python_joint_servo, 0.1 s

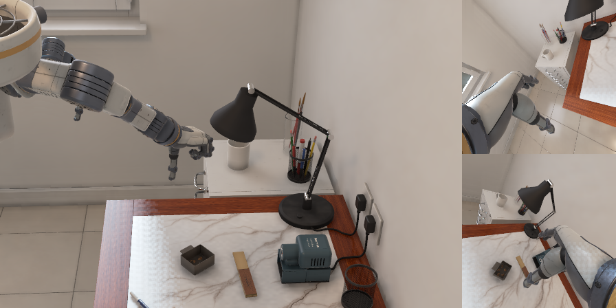R joints 26 108 -64 121 15 -16 85, 367 -394 347, 16 0 -99, 99 -5 16, 96, tips 15 -12 123, 23 106 124, 6 106 125, -10 40 66, -21 39 60. L joints 34 6 -58 120 1 -113 58, 376 -28 359, 0 0 -100, -100 0 0, 96, tips 15 12 123, 21 -106 124, 4 -106 125, -13 -107 122, -28 -104 102. Torso joints 776. Camera -665 -1366 1252, 66 54 -53, 65 -76 3
right.servo_j([0.447, 1.890, -1.122, 2.104, 0.265, -0.272, 1.492])
right.gripper.move(0.096)
right.move_thumb(0.015, -0.012, 0.123)
right.move_index(0.023, 0.106, 0.124)
right.move_middle(0.006, 0.106, 0.125)
right.move_ring(-0.010, 0.040, 0.066)
right.move_little(-0.021, 0.039, 0.060)
left.servo_j([0.590, 0.108, -1.010, 2.098, 0.012, -1.975, 1.019])
left.gripper.move(0.096)
left.move_thumb(0.015, 0.012, 0.123)
left.move_index(0.021, -0.106, 0.124)
left.move_middle(0.004, -0.106, 0.125)
left.move_ring(-0.013, -0.107, 0.122)
left.move_little(-0.028, -0.104, 0.102)
torso.move(0.776)

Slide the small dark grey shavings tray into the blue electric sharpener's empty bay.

right.servo_j([0.636, 1.809, -1.258, 2.242, 0.037, -0.608, 1.628])
right.move_middle(0.005, 0.106, 0.125)
left.servo_j([0.541, 0.264, -0.910, 2.246, 0.084, -1.973, 0.967])
